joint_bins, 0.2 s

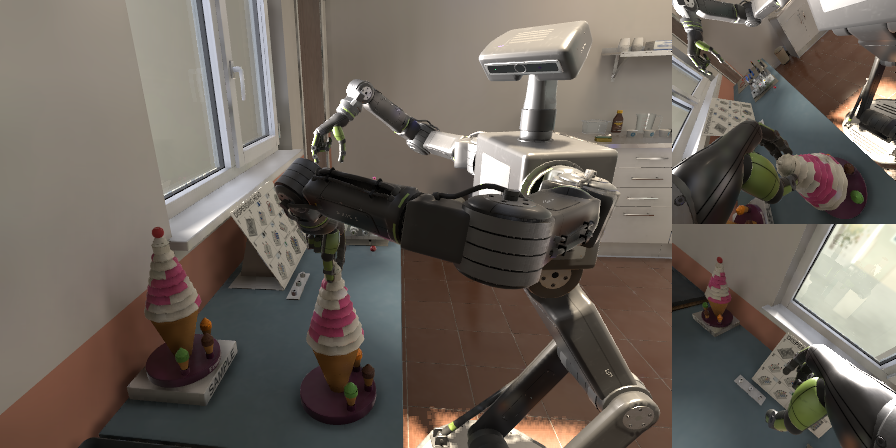R joints 87 72 -52 102 89 -86 28, 474 -345 414, 0 18 -98, 100 10 1, 38, tips 16 10 124, 15 83 125, 6 43 74, -10 40 66, -22 39 60. L joints 102 50 -96 92 131 -75 -64, 455 170 301, 1 -1 -100, 21 98 0, 24, tips 17 -26 124, 24 -66 126, 5 -64 125, -10 -43 56, -22 -42 51. Torso joints 453. Base. Camera 423 848 648, 3 -94 -35, -100 -2 -4

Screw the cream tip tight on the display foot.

128 128 128 128 128 128 128 101 128 128 128 128 128 128 128 128 128 128 128 128 128 128 128 128 128 128 128 128 128 128 75 130 137 129 128 122 129 128 123 129 128 128 128 128 128 128 128 128 128 128
